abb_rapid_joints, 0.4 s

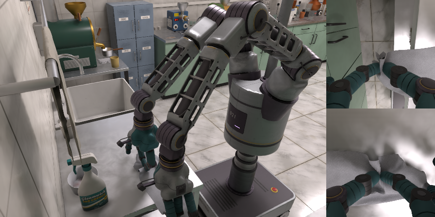R joints -40 75 -38 72 21 50 95, 770 86 898, 0 -4 -100, 8 -100 4, 0, tips 0 -17 232, 37 124 232, 0 10 236, -37 124 232. L joints -8 56 -33 82 8 41 72, 770 358 901, 1 3 -100, -3 -100 -3, 0, tips 0 18 232, 37 -135 228, 0 -10 235, -37 -125 232. Torso joints 177. Camera 1034 856 1695, -36 -78 -52, -91 42 0
T_ROB_R: MoveAbsJ [-40.0,74.6,-38.2,72.0,21.4,50.1,94.8], vmax, fine, tool0;
T_ROB_R: g_MoveTo 0.0;
T_ROB_R: Set_thumb [0.0,-16.8,232.3];
T_ROB_R: Set_index [36.8,123.7,232.0];
T_ROB_R: Set_middle [0.0,10.4,235.6];
T_ROB_R: Set_ring [-36.8,124.4,232.4];
T_ROB_L: MoveAbsJ [-7.7,56.4,-32.8,82.3,7.9,41.2,71.7], vmax, fine, tool0;
T_ROB_L: g_MoveTo 0.0;
T_ROB_L: Set_thumb [0.0,18.5,232.1];
T_ROB_L: Set_index [36.8,-135.4,228.4];
T_ROB_L: Set_middle [0.0,-9.8,235.1];
T_ROB_L: Set_ring [-36.8,-124.8,232.1];
Set_torso [177.0];

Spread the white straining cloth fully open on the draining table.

T_ROB_R: MoveAbsJ [-39.8,74.5,-38.0,72.1,21.5,49.9,94.6], vmax, fine, tool0;
T_ROB_R: Set_thumb [0.0,-4.8,227.6];
T_ROB_R: Set_middle [0.0,-8.0,227.2];
T_ROB_R: Set_ring [-36.9,124.3,232.5];
T_ROB_L: MoveAbsJ [-7.8,56.7,-32.9,82.1,7.8,41.2,71.9], vmax, fine, tool0;
T_ROB_L: Set_thumb [0.0,6.7,227.9];
T_ROB_L: Set_index [36.9,-142.3,223.9];
T_ROB_L: Set_middle [0.0,6.6,228.0];
T_ROB_L: Set_ring [-36.9,-125.1,232.0];
